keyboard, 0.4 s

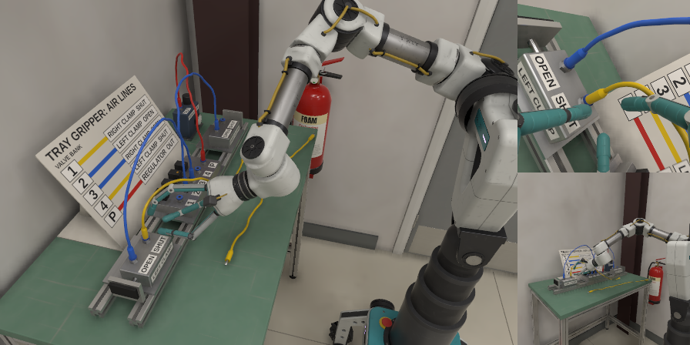R -210 617 604, -87 50 2, -19 -37 91, 37, tips 0 -22 199, 28 12 200, -19 10 200. Camera 740, 1 62 78, 100 -1 0

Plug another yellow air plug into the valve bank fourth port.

> d58 f13 w92 i10 e11 l21 x6 index -10 -1 0
